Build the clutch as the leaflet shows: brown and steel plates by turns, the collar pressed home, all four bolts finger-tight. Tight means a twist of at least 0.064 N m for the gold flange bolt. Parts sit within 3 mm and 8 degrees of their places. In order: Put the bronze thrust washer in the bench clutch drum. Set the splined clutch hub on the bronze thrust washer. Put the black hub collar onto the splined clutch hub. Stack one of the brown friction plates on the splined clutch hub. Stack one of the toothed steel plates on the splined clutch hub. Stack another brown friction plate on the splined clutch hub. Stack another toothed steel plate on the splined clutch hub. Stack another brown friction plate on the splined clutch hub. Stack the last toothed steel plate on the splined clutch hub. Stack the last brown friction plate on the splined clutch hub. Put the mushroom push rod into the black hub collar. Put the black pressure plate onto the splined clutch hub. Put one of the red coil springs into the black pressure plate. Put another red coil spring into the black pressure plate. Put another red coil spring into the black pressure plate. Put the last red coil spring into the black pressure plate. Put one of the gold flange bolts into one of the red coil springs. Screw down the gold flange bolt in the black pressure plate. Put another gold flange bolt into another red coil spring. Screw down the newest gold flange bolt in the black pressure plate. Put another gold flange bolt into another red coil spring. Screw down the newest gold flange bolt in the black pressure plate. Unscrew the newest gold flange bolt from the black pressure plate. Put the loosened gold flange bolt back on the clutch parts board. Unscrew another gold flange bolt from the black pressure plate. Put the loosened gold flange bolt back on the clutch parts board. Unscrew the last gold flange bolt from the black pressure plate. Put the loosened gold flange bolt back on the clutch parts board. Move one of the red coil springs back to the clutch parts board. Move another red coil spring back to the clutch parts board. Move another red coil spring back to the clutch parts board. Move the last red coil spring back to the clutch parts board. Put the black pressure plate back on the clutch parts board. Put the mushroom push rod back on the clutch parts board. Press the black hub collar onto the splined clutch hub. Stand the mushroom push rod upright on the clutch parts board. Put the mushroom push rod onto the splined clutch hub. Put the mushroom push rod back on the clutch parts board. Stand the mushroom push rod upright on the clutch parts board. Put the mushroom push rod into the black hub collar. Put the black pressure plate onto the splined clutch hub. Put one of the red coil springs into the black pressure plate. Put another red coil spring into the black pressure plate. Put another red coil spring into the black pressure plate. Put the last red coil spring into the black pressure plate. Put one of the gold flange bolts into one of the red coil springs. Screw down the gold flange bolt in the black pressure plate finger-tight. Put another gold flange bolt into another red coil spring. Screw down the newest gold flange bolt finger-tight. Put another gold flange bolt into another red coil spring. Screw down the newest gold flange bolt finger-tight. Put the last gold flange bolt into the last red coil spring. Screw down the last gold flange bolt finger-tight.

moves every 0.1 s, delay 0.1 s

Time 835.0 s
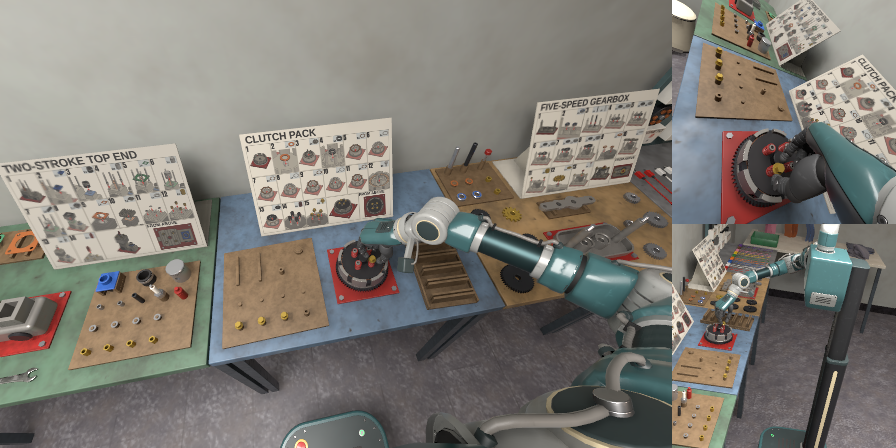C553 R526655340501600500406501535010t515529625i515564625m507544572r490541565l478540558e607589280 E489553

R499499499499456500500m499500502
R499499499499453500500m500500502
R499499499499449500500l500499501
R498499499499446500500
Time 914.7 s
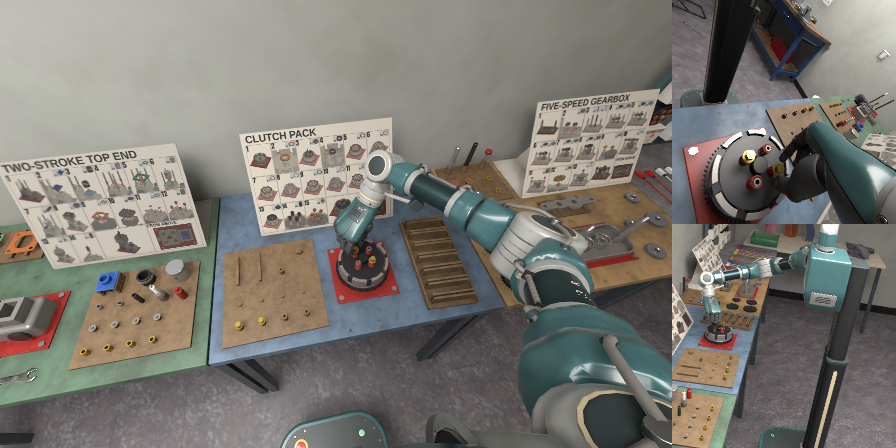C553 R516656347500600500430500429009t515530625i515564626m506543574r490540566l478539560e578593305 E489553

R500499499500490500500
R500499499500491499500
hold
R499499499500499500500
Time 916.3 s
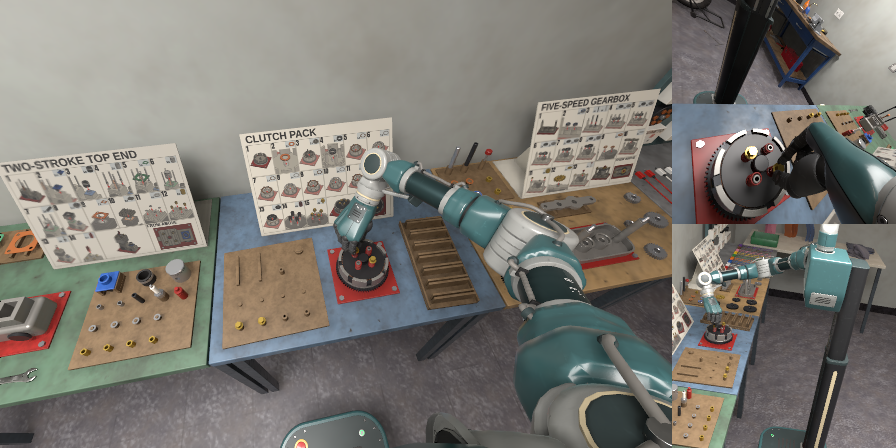C553 R516656347500600500438500421000t515535625i516558626m506543571r490540563l479539556e576592306 E489553

hold
Rm500500497r500501497l500500498
Rt501509497m500500497l500500498
R499499499500505500500t501514495i502485494m500500497l500501498
R499499499500512500500t502517494i503482493m500500497r500501498
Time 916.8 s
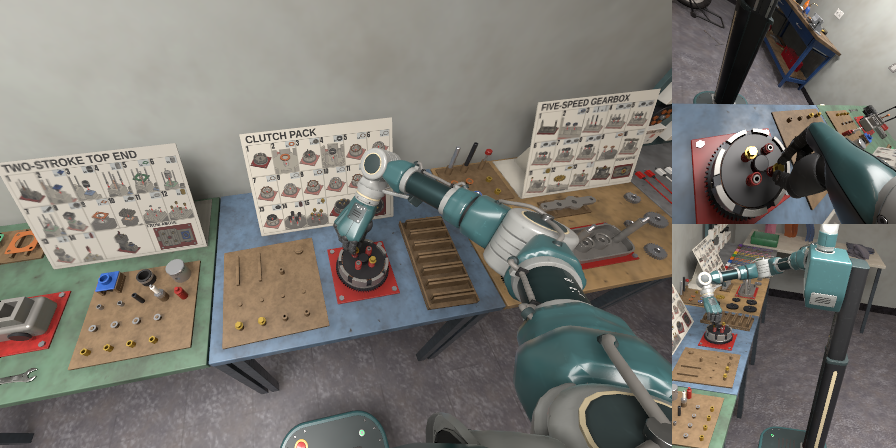C553 R516656347500600500438500422000t515535624i516558626m506543566r490540559l479540553e576592306 E489553

R500499499500515500500t502518494m500501498l500501499
R500499499500516500500i503482493m500501498e513499492
R499499499500517500500m500501499r500501499l500501499
R499500499501517500500
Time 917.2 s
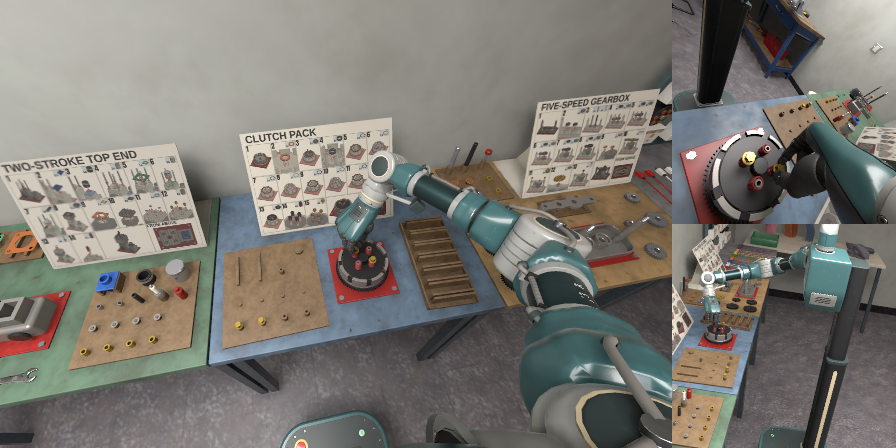C553 R516656347500600499422500438000t514536624i516557626m507545563r490541557l479541552e581593303 E489553

R499500499501517500500
R500499499500517500500r499501499
R500499499500517500500
R499500499501517500500
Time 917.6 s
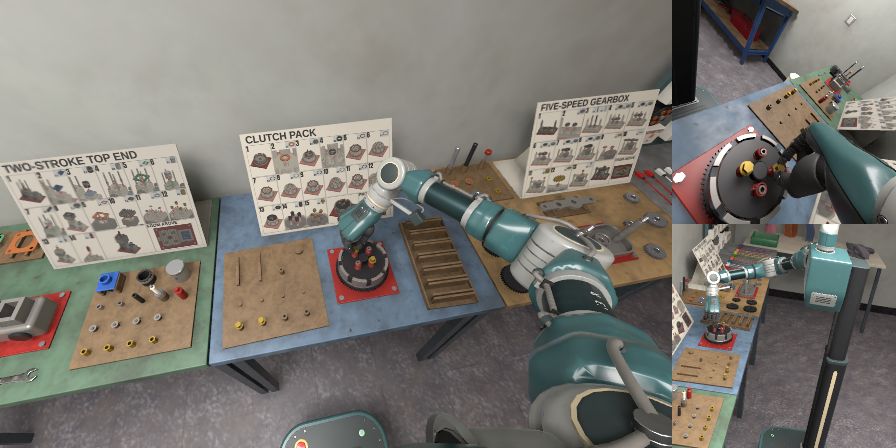C553 R516656347501600499408500460000t513536624i516557626m507545563r490542556l478542551e587594299 E489553

R499500499501517500500
R500499499500517501500t505518493r500501500
R500499499500512501500
Rt507518493
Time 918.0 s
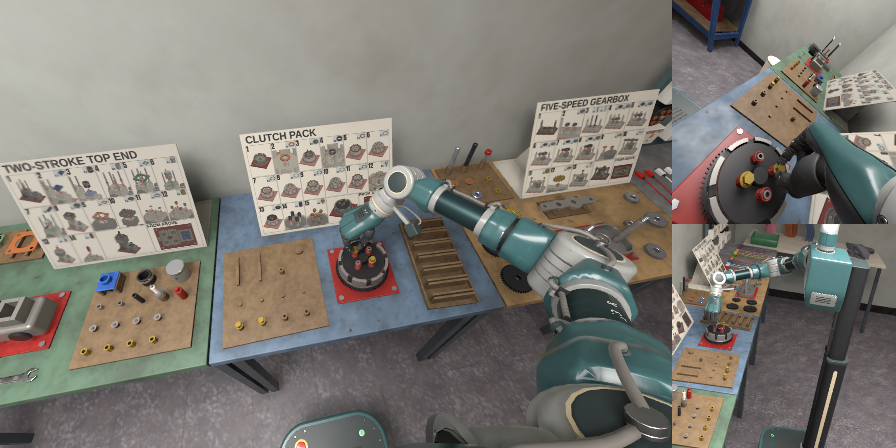C553 R516656347500600499401500483000t512536624i516557626m507545563r490543556l478542551e591594295 E489553

hold
hold
R499499500501506499500e504496499
R499499500501511499500
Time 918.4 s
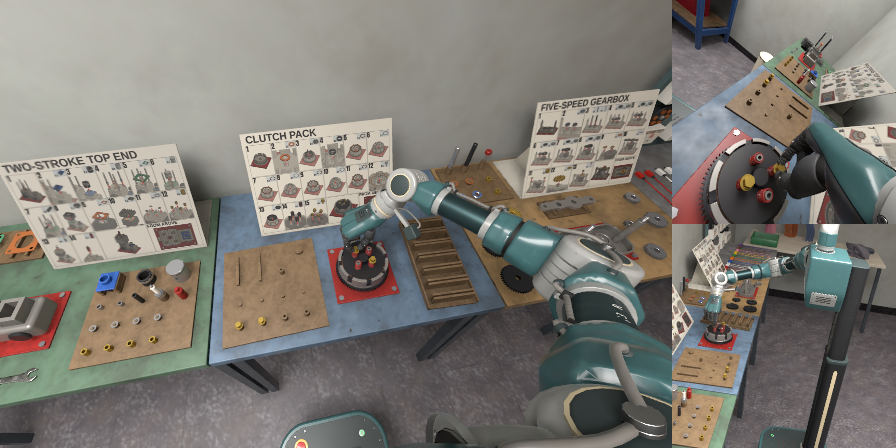C553 R516657347500600499401500486000t512536624i516557626m507545563r490543556l478542551e592593294 E489553

R500499500501508500500t508518494i503483494
hold
hold
hold
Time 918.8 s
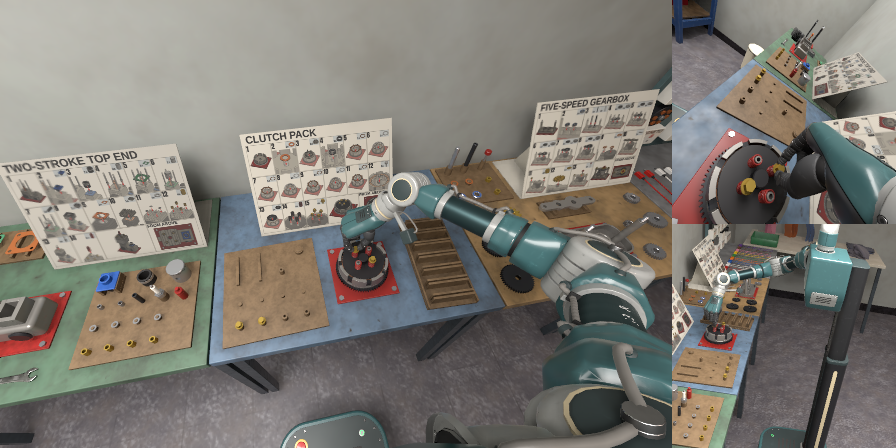C553 R516657348500600500400500495000t513535624i517557626m507545563r490543556l478542551e593593293 E489553

R499500499500504500500
R499500499500507500500
R500499500500506500500
Rt509519493
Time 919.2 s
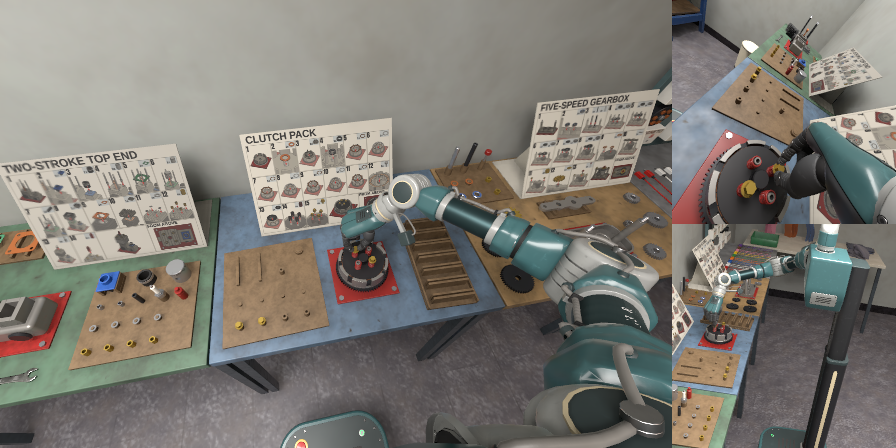C553 R516657348500600500400500502000t513535624i517556626m507545563r490543556l478542551e594593292 E489553

hold
hold
Rt505510497i501492497
Rt499500500i500499500
R500498499500500499500t500499500i500501500
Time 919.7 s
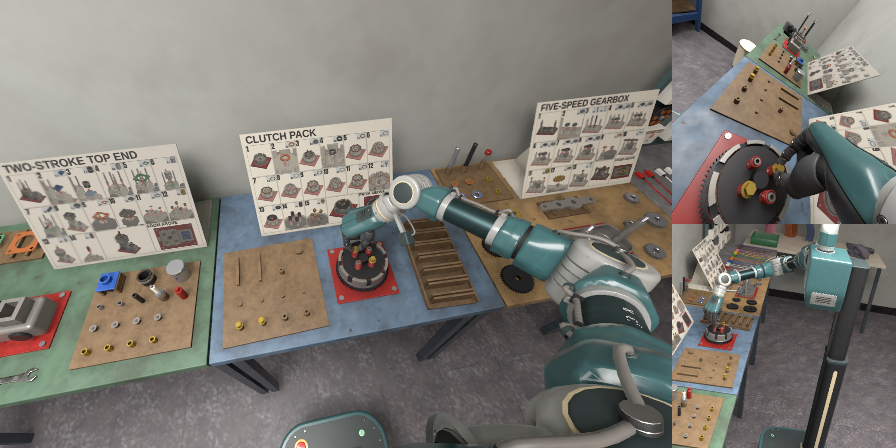C553 R516657348500600500400500502001t513535624i517557626m507545563r490543556l478542551e594593292 E489553

R499496499t500498500i500501500
R499493499t501498500i500501500
R499491499t500497500i499502500
R500494498t501496500i499506499m500498503r500498503l500499503
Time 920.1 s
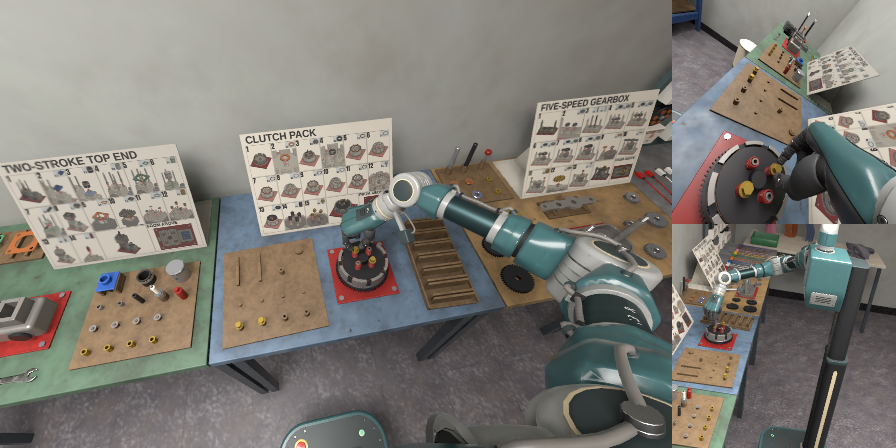C553 R516654348500600500400500503005t513532624i516560627m507545563r490543556l478542551e595592292 E489553

R499498498m500497505r500499503
Rt502499500i499503499m500499507r500498506l501498506
Rr500500504l500499503
R497498497t501498500i499502500r500500504l500500503
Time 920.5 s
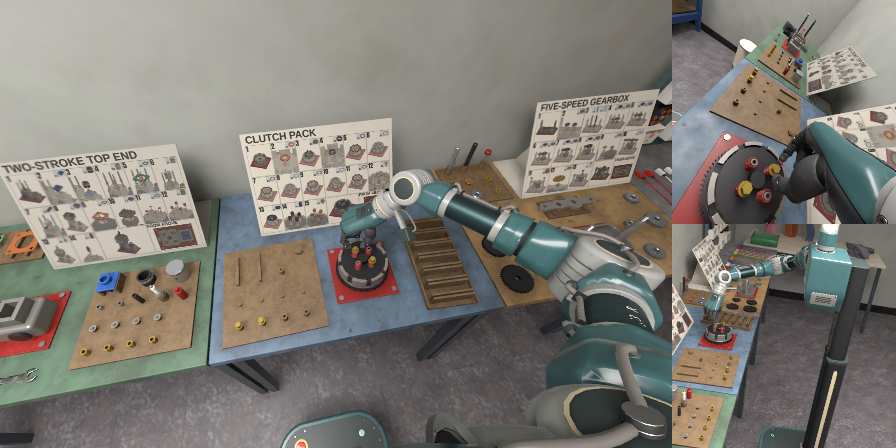C553 R516654348500600500400500502009t515529624i515565625m507543570r490541562l478540556e595592292 E489553

R485492489501498500500m500500502r500500502l500500502
R472487479501496500500m500500502r500500502
R462492472500496500500m500500502r500500502
R459501470500496500500m500500502l501500501
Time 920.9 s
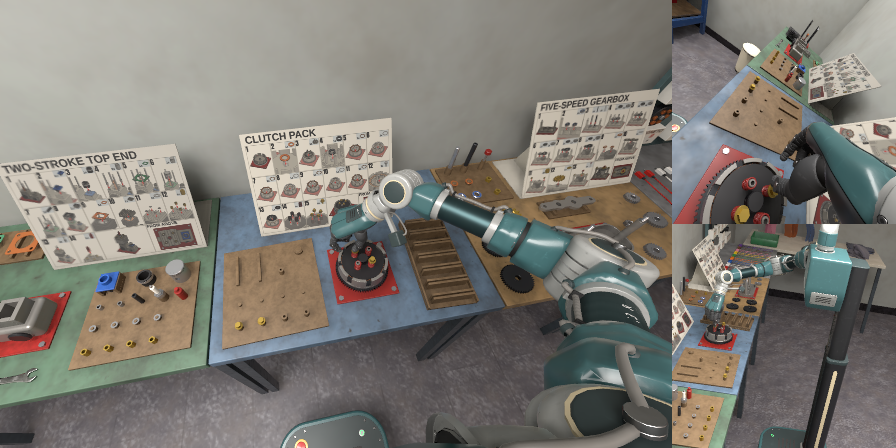C553 R506650341500600500400500498012t515527624i515567626m507543572r490541565l478540558e593593294 E489553

R457506470500496500500r500499501e482510508
R457507469500496500500m499501502r500499501
R457506469500496500500l500499501
R457506468500496500500
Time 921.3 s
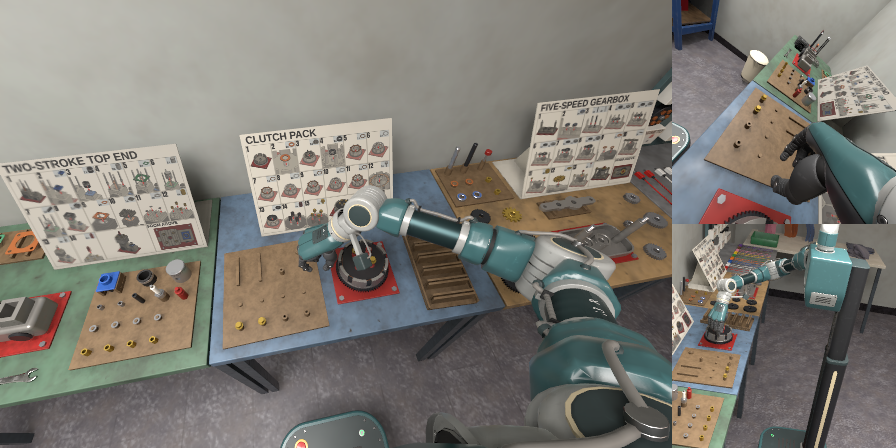C553 R490653330501600500400501493013t515527624i515567626m506543574r490540566l479540559e586596297 E489553

R457506469500496500500
R457506469500496500500
R458507469500496500500
R459508470500496501500
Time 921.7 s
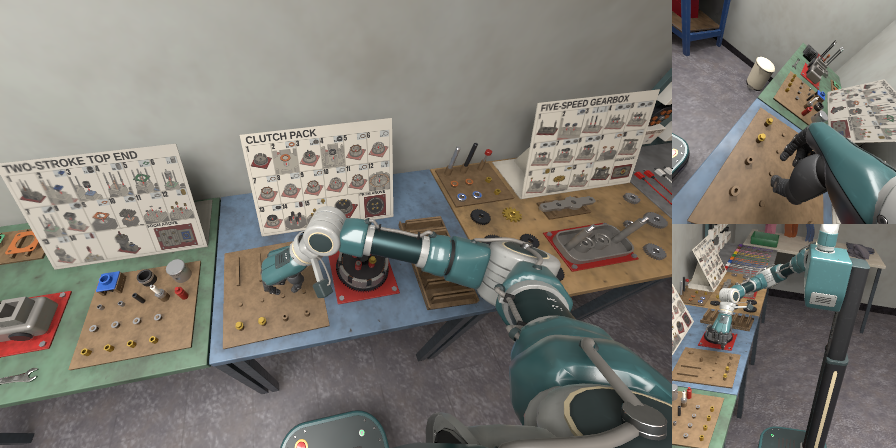C553 R469656315501600500401501486013t515527624i515567626m506544574r490540566l479539560e570605300 E489553

R465513474501496501500
R473516480501497500500
R485511488500498500500
hold
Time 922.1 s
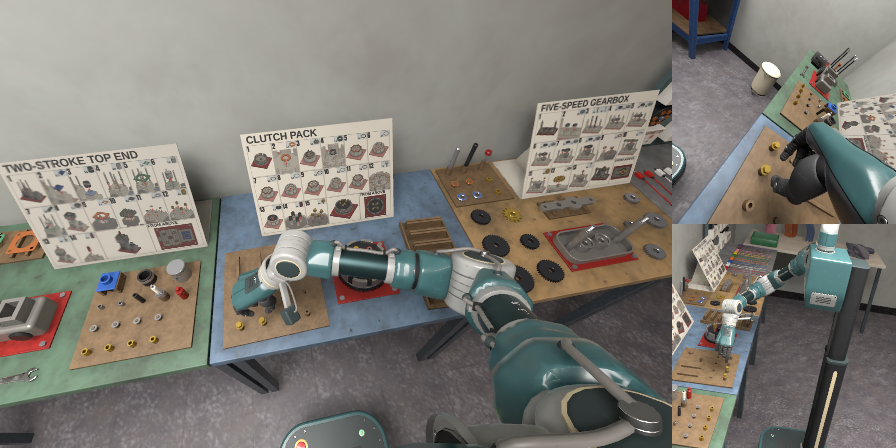C553 R458662307501600500402501481013t515527624i515567626m506544574r490540566l479539560e561610300 E489553

R499500499
hold
R499502499
R500513499500498500500
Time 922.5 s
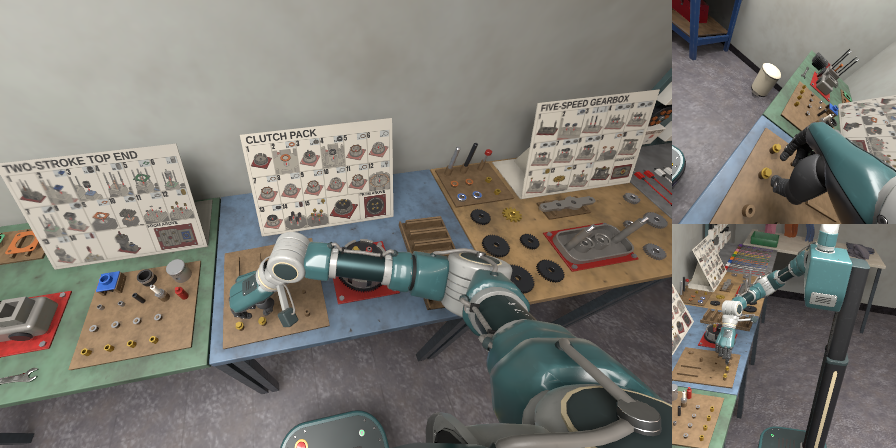C553 R457662307500600500402500481013t515527624i515567626m506544574r490540566l479539560e560610299 E489553

R500524499500496500500
R500524498
R499517499
R500509499
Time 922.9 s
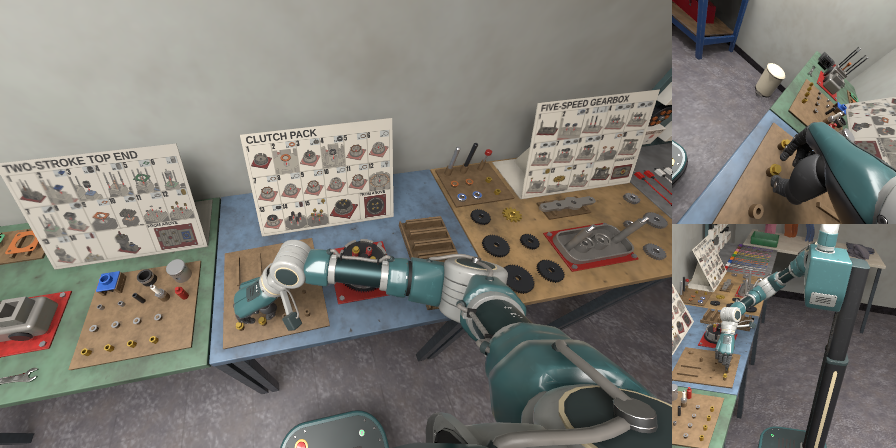C553 R458671307500600500402500478013t515527624i515567626m506544574r490540566l479539560e559612298 E489553

hold
hold
hold
Rt500505500i500494500
hold
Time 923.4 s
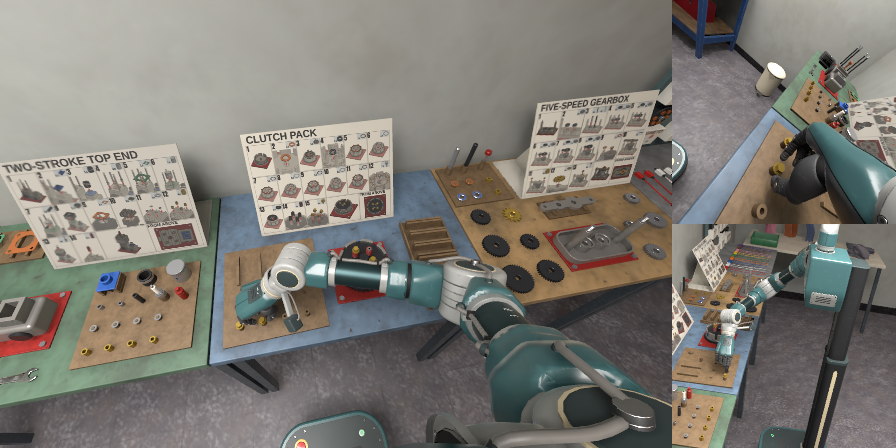C553 R458672307500600500402500478011t515528624i515566626m506544574r490540566l479539560e559613297 E489553

Rt500505500i501494500
Rt500504500i501494500
Rt500504500i501494500
Rt500504500i500497500
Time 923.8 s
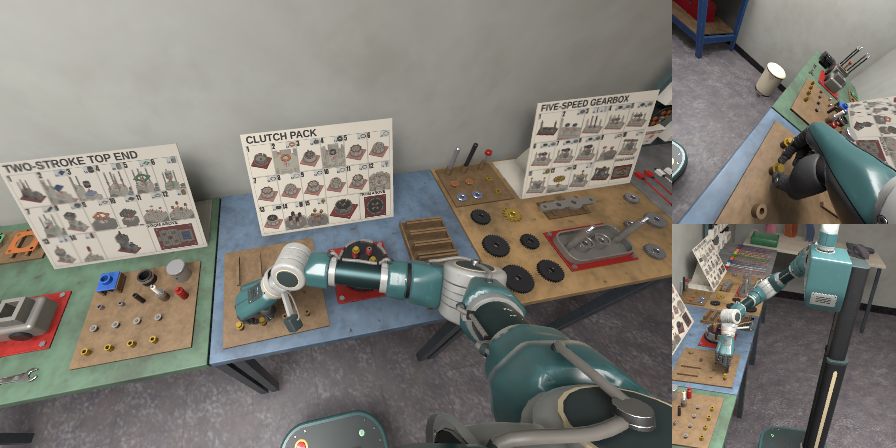C553 R458672307500600500402500478003t515533625i516559626m506544575r490540566l479539560e559613297 E489553

R500494499t500503499i500496498m500500499
R501485500500499500500t501506498i501492497m500500497r500500497l501501498
R508476505500496500500l501500497
R520470511500491500500t500508498i501492498m500500497r500500497l501500497
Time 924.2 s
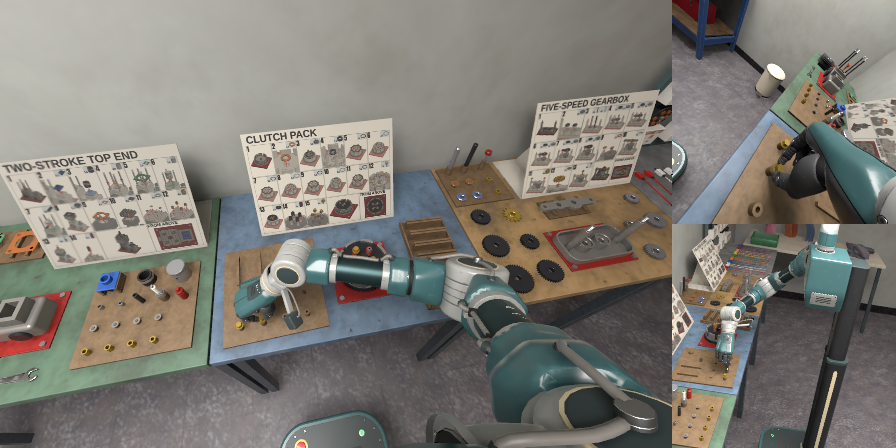C553 R460666308500600500403500475002t515534624i516557625m506544572r490540564l479539558e561610299 E489553

R530470518500487500500i501493498m500500497r500500497l500500497
R536476522500484499500m500500497r500500497
R539479524500482499500t501507498m500500497r500500497l500501498
R541481525499482499500
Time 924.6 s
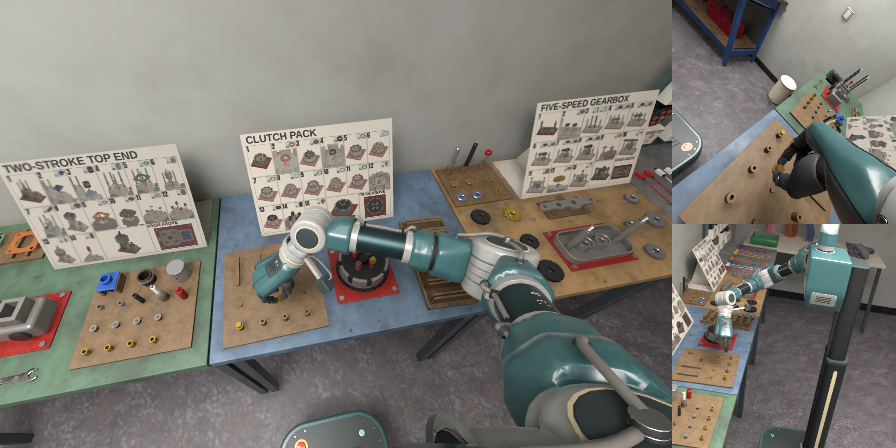C553 R472656316500600501409500458001t514534625i516557626m506544569r490540561l479539555e568603303 E489553

R541482526499482499500m500500497r500501498l500501498
R541483526500481499500
R542485526500481500500
R543489526499481499500r500501499e509482507
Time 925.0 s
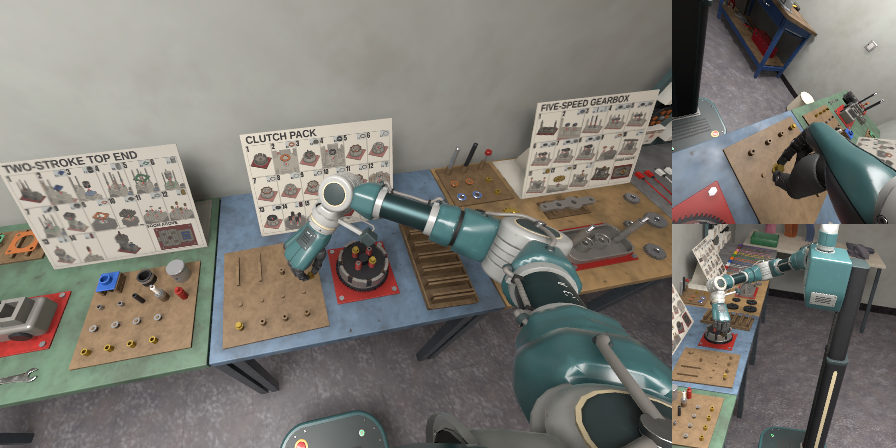C553 R493648329499600501426500432001t515534625i516557626m506544566r490541559l479541553e576594305 E489553

R544493527499481499500
R544495528500481499500
R543497527500481499500
R542500526500481499500
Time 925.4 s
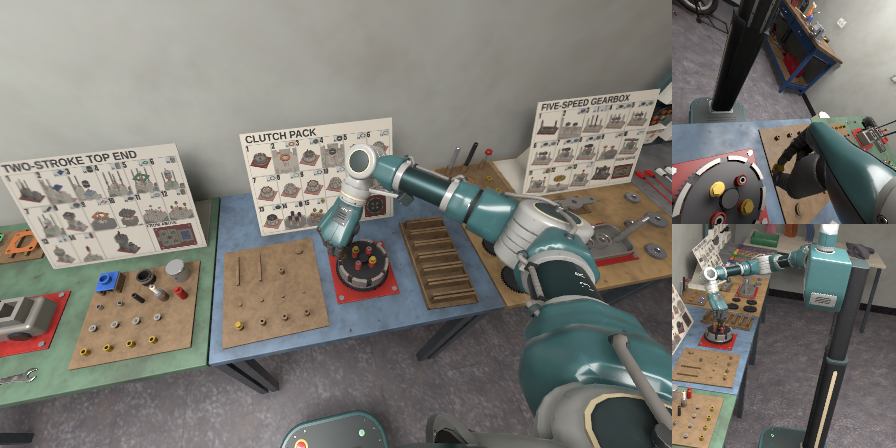C553 R509645339499600500445500416001t515534624i516557626m506544566r490542558l478541553e578588307 E489553

R537507522500483499500
R529514517500487499500
R518513511500491499500
R507506504
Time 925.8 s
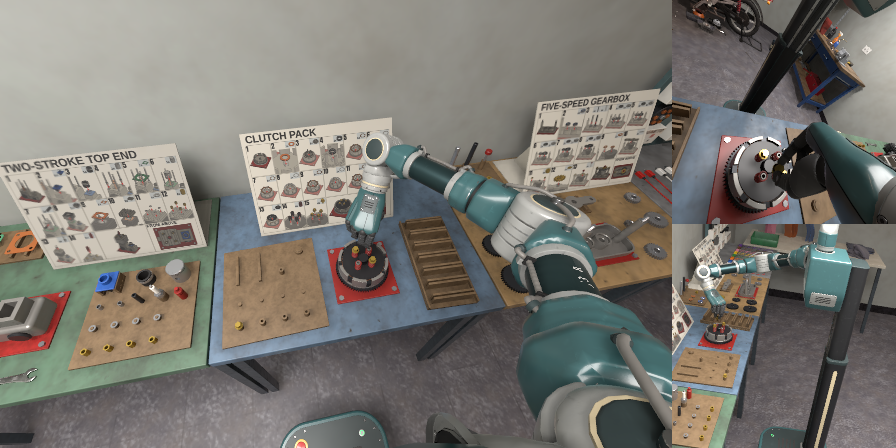C553 R525649348499600500466499406001t515534624i516557626m506544566r490542558l478541553e576586309 E489553

hold
R499500498
hold
hold
hold
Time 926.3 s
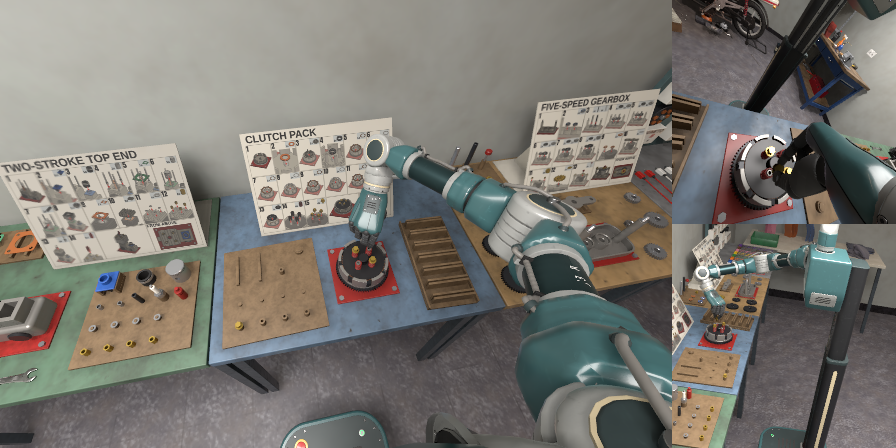C553 R525650348500600500467500406001t515534624i516557626m506544566r490542558l478541553e576586309 E489553

R499501499
R499504499499500500500
R499505499498500501500
R499505499
R500504499
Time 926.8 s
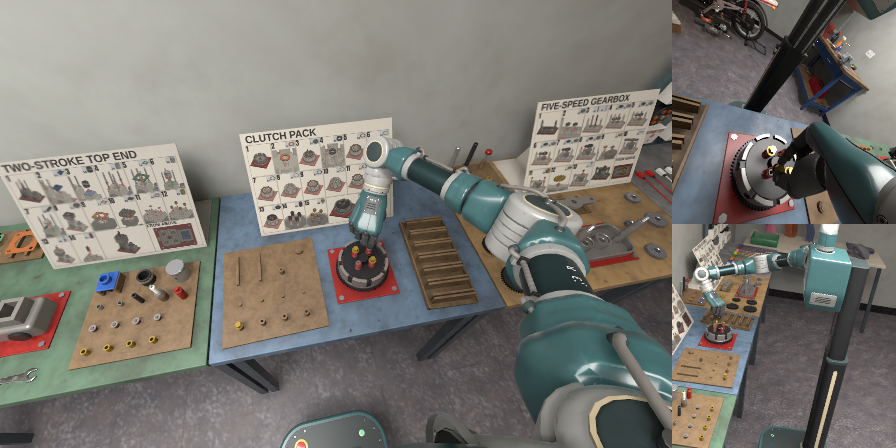C553 R525651348499600498467498406001t515534624i516557626m506544566r490542558l478541553e575587310 E489553

R500504499500500500500
R499504499
R499505499
R499505499
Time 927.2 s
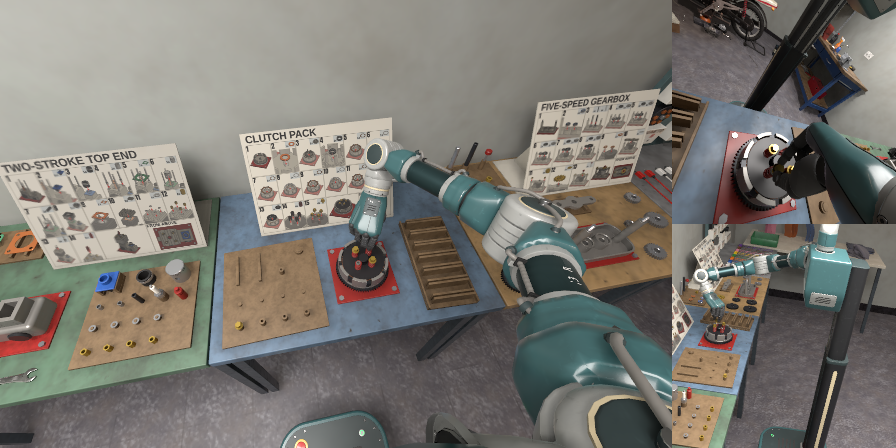C553 R525654349498600498467498406001t515534624i516557626m506544566r490542558l478541553e573588310 E489553

R499505498
R499504498
R500504499
R499499499t502508498i501494498m500500499
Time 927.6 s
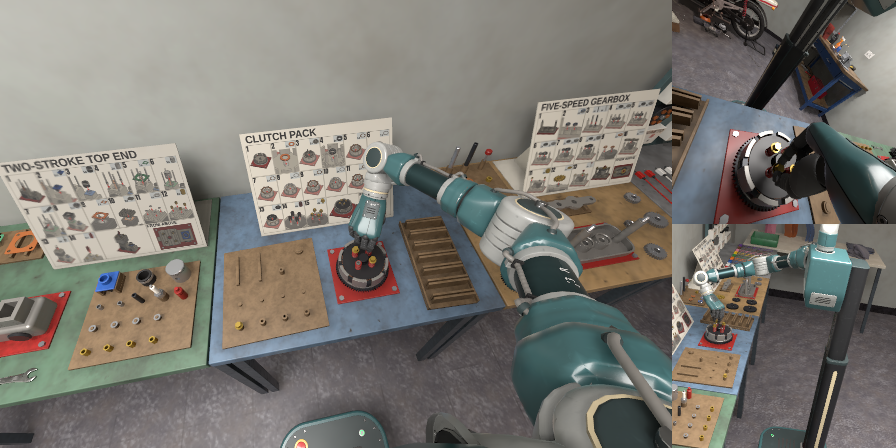C553 R525656349498600498467498406001t515534624i516557626m506544566r490542558l478541553e573589310 E489553

hold
hold
hold
hold
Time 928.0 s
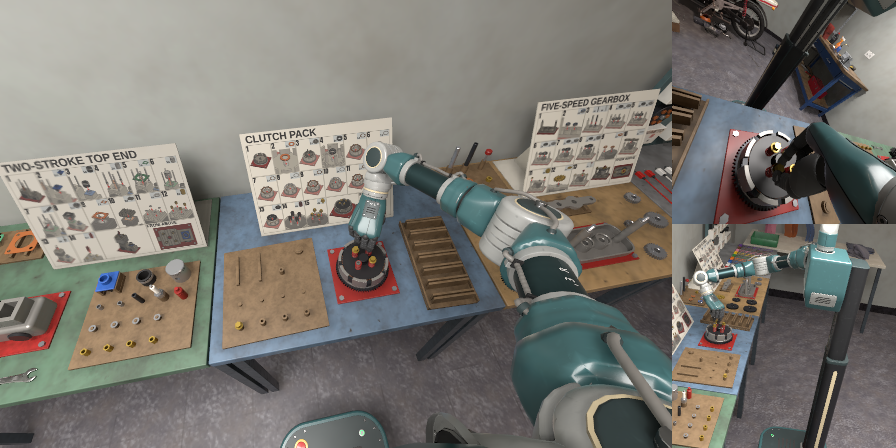C553 R525655349498600498467498406001t515535624i516557626m506545565r490542558l478541553e573589310 E489553

hold
R500500498501511499500
R499500498502524499500
R499500499502539499500
R499500499501551500500e537504476
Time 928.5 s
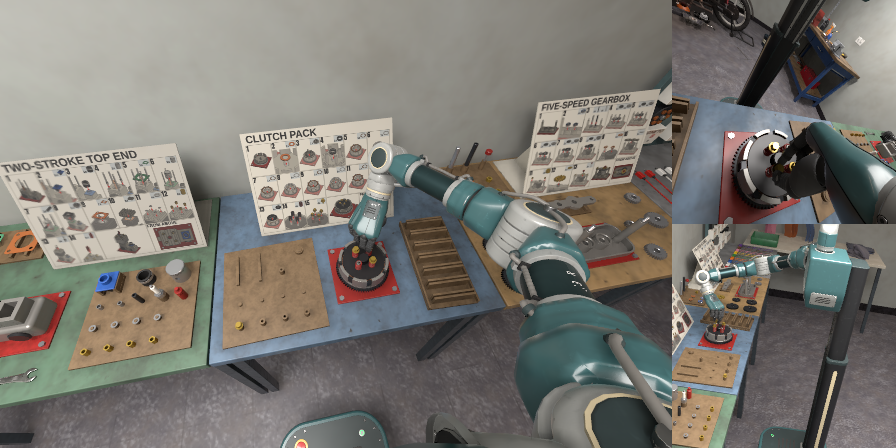C553 R525655349500600500445500416001t515534625i516557626m506544565r490542558l478541553e580590305 E489553

R500500499500557501500
R500500500500558501500
R499500500500555500500
R499500500501551500500e530491475
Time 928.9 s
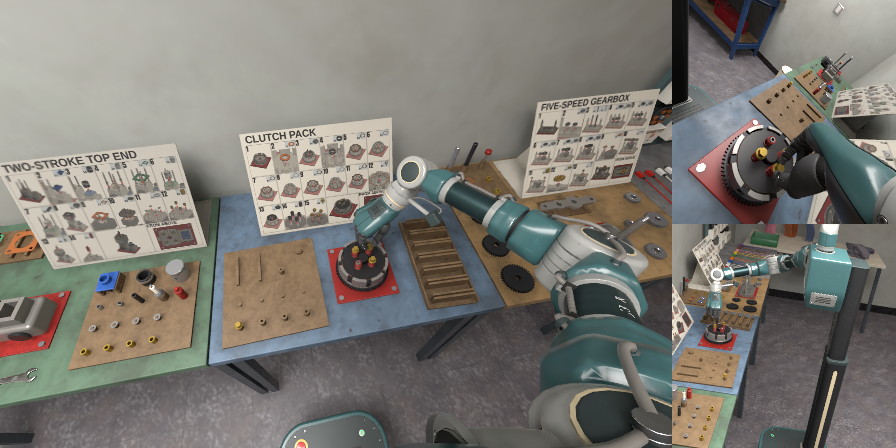C553 R525655349500600499401500484001t515535624i516557626m506544565r490542558l478541553e597590292 E489553

R500500500501546501500
R500500499501542501500e517497481
R499500499501541501500e509513478
R498500499501542500500e499531474
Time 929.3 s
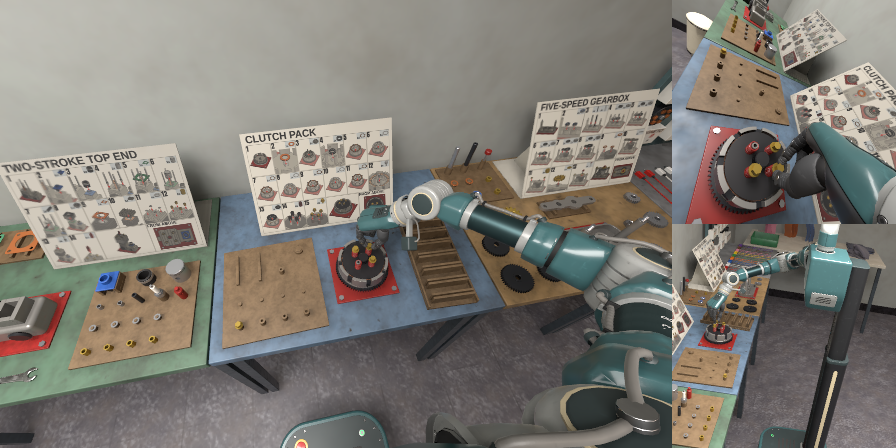C553 R525655350500600499409500542001t516535624i516557626m506544565r490542558l478541553e603588286 E489553

R498500499500543500500e487546470
R499500499500546500500e477551471
R500500499500552500500
R500500500500556499500
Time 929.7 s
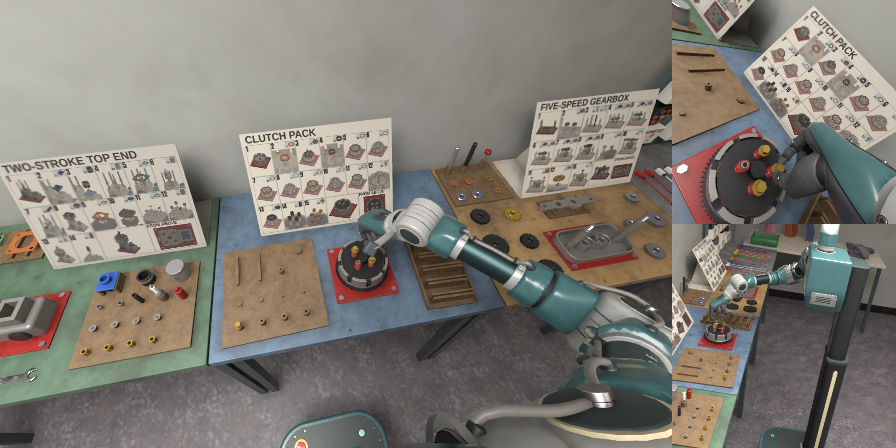C553 R525656349499600499461500592001t515535625i516557626m506544565r490542558l478541553e595609272 E489553

R500500500500558499500
R500500499500559499500
R499500498500559499500
R498499498500553499500
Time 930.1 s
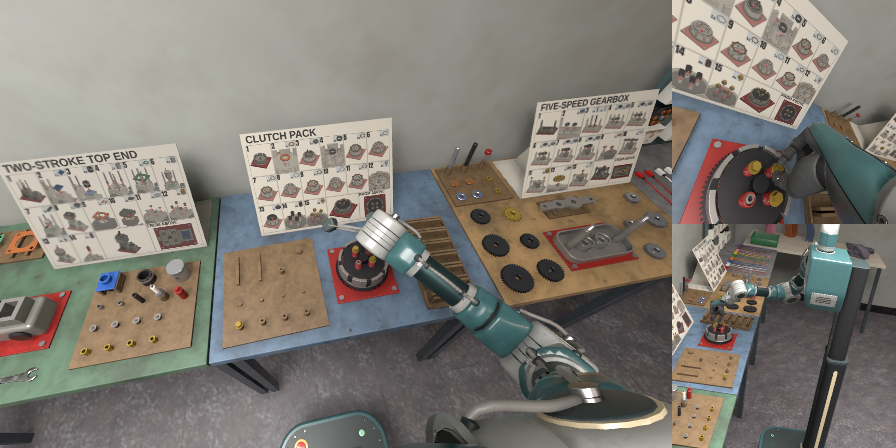C553 R526656350498600500534501594001t515534625i516557625m506544565r490542558l478541553e579622271 E489553

R498499498499532499500
R499499498499512499500
hold
hold
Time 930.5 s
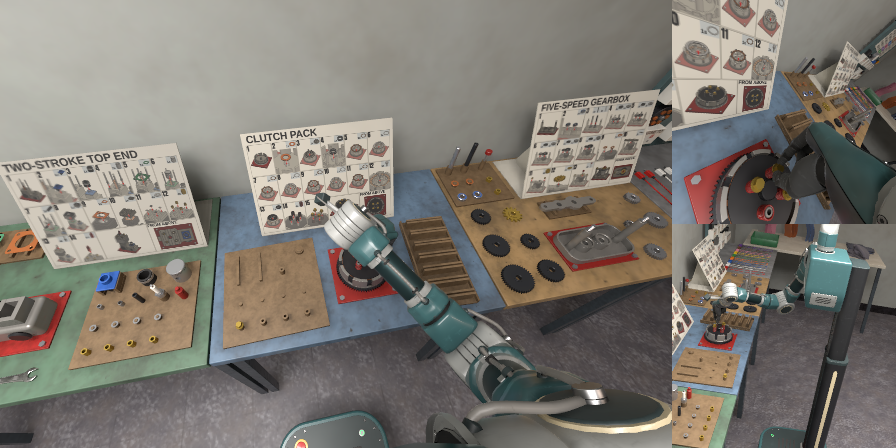C553 R526656349499600500575501566001t515534625i516557626m506544565r490542558l478541553e563628274 E489553

R498499499499497499500t501506498i500496499e505497504
R498499499499490499500t500502500i500499500
R499498500500471499500t500499500i500501500
R499498499500452500500t500498500
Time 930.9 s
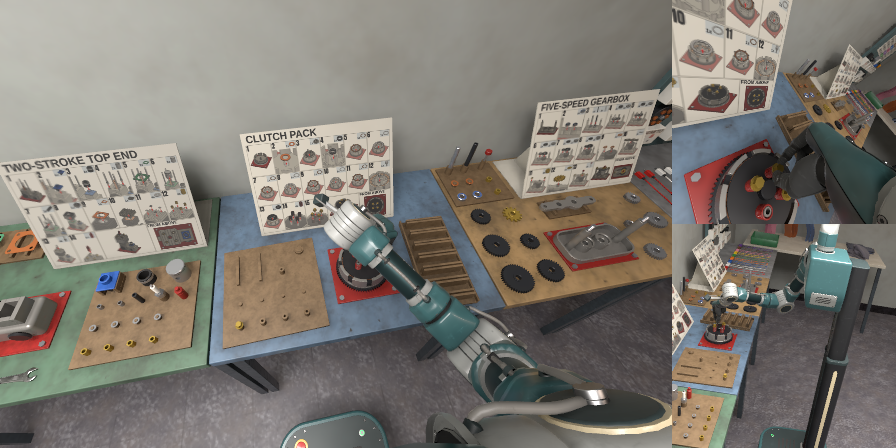C553 R525656349500600499567500574002t515534625i516558626m506544565r490542558l478541553e569626273 E489553

R500499498500443500500t500498500i500502500e562473492
R499499499500441501500t500498500i500502500
R498499499499440501500t499496499i499505499m500500502r500500502l500500501
R498499498500441501500t499497499m500498504r500498503
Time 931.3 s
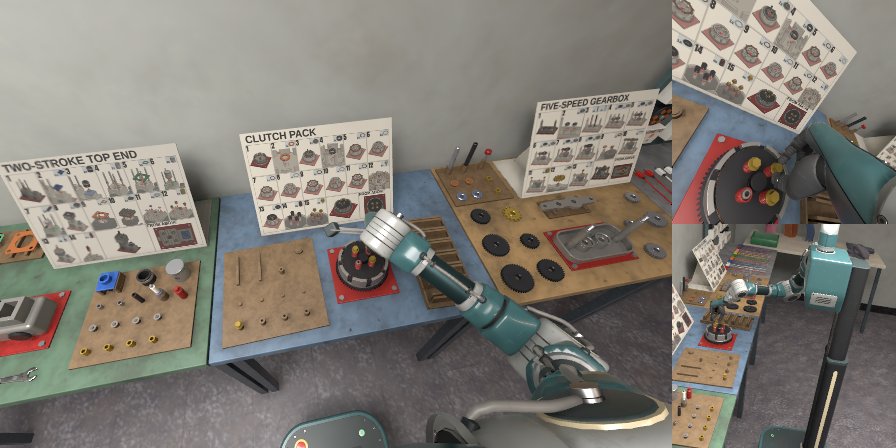C553 R525655350501600499490501600006t515531625i516560626m506544565r490542558l478541553e592612272 E489553

R498499499500447501500t500499500m500499504r500497504l500500502e533455515
R498498499500453501500m500499504r500498503l501498503e524452524
R499498499500456502500m500499503r500500502l501498503e516453529
R501499499500458501500m500500502r500500502l501499503e506463527
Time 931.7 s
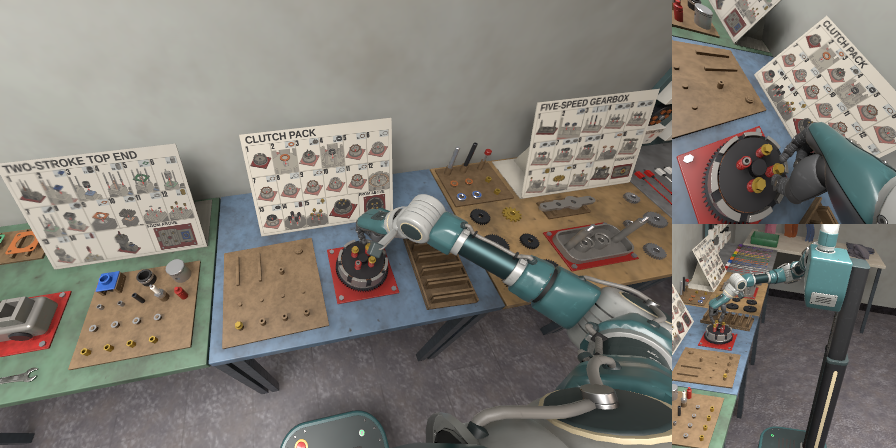C553 R524655349501600499424501565009t515529625i515564625m506543571r490539562l479539556e603593281 E489553

R502499500500460501500m500500502l500500502
R500499500499457501500r500500502l500500502
R498499499499451501500m500501502r500501501
R497498499499447500500r500501501l500500501
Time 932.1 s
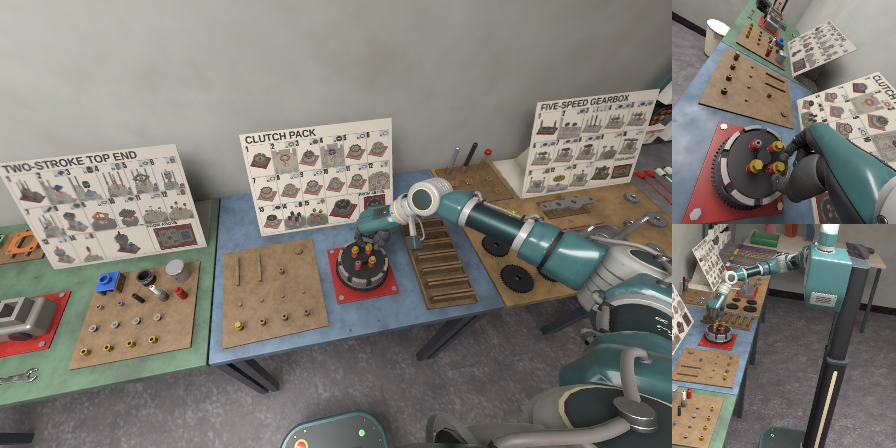C553 R525656349501600500400501508009t515529625i515565625m506542573r490539565l479539559e597590291 E489553

R498499499499444500500r500501501
R499499499499441500500e457498535
R499498498500440500500
R499498498500441499500
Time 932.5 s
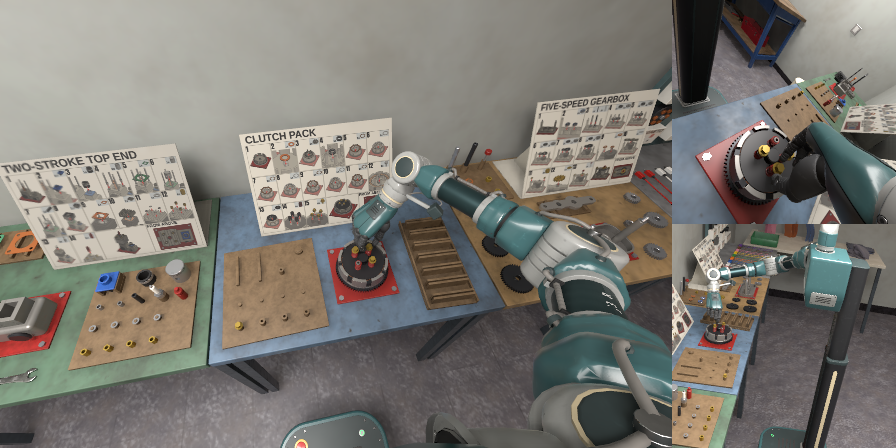C553 R525655349499600500428499431010t515529625i515565625m506543574r491540566l479539559e581590304 E489553

R499499498499441498500
R500499499500441498500e461490522
R500499500500441498500
R500499499500448498500e478484515
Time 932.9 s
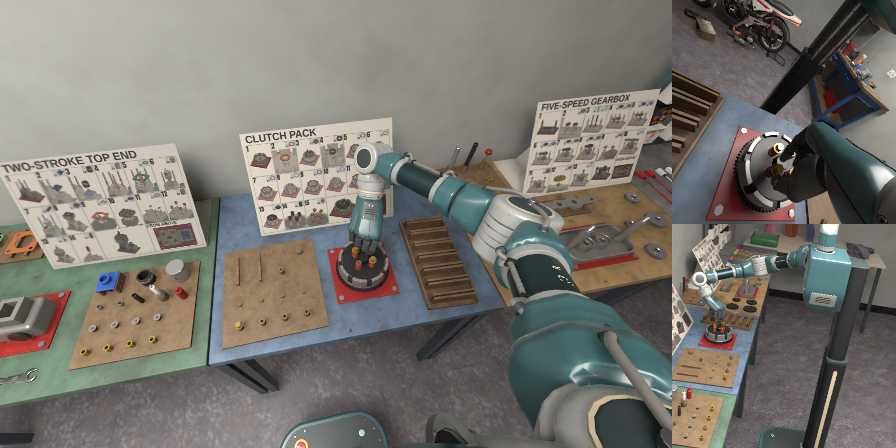C553 R525655349499600500507500400010t515529625i515565625m506543574r491540566l479539559e567587313 E489553

R499500499500469499500
R500499499500490499500
hold
hold
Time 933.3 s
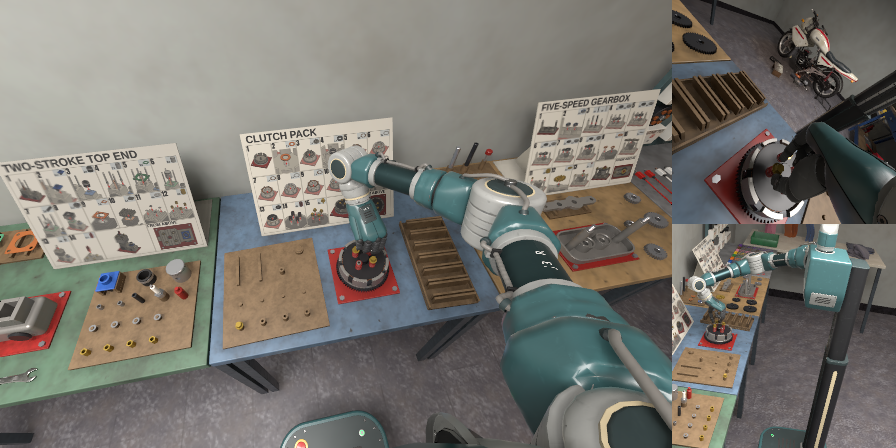C553 R525655349500600499544500410010t515529625i515565625m506543574r491540566l479539559e564584315 E489553

Rt500505500i500497501e498496502
R499499499500502499500t500506500
R499499499500505500500t500506500i501495500e499495502
R499500498500508500500t500506500i501493500e500495502
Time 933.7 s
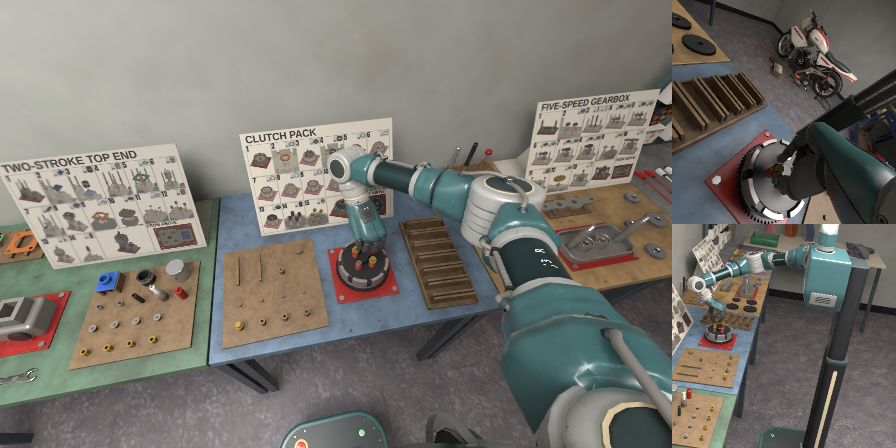C553 R525655349500600499542499409004t515534625i515562626m506543574r491540566l479539559e564582316 E489553

R500500499501518500500t500500499i501493500
R500500499501529500500t500500499i501493500
R500500499500541500500t500506498i500495498
R499500499500551501500t501512497i501492496m500500498r500500498l500501499e525507488
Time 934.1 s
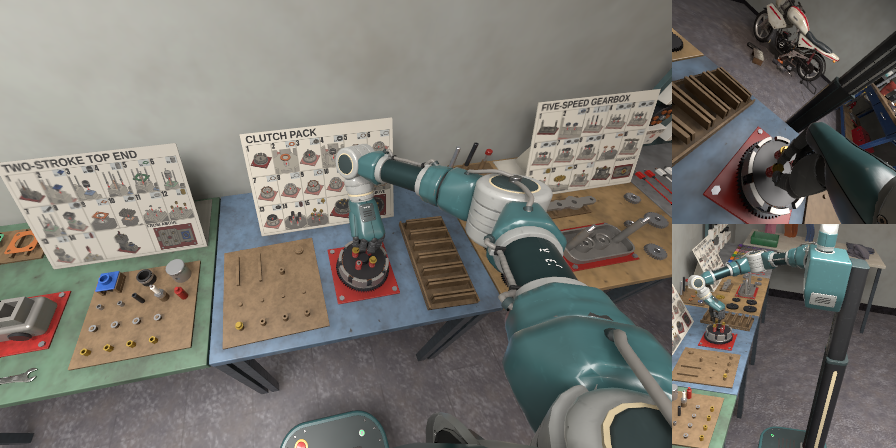C553 R525655349501600500510500400002t515533625i516557627m506543574r491540566l479539559e568583314 E489553

R498500499501555501500t502517496i502489495m500500497r500500497l501500497
R498500499501555500500t502515496i502488495m500500497l501500497
R498500499501555501500t502513496m500500497r500500497l501500497
R498500499501555501500m500500497r500500497
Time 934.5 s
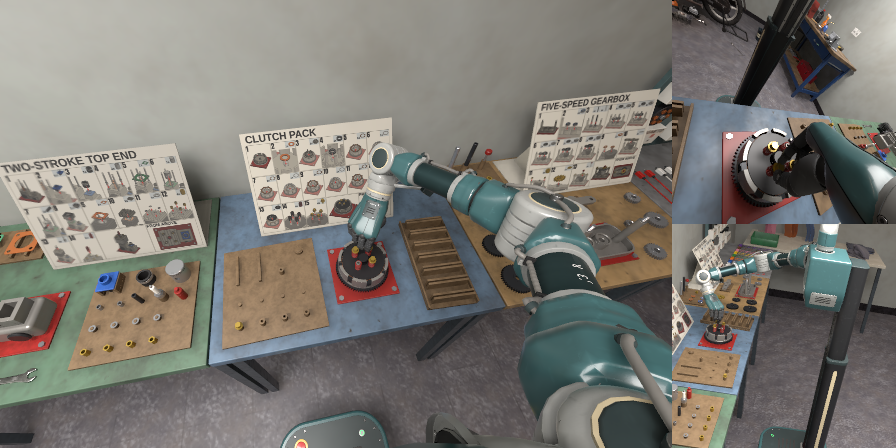C553 R525656349501600500434500425000t514536625i516558626m506544571r491540563l479539556e584586305 E489553

R499500499501555501500m500500497l500500498
R499500499501554501500t502513496m500500497r499500497l500500498
R499500499501549501500e531491475
R499500499500544501500m500500497r500501497l500501498
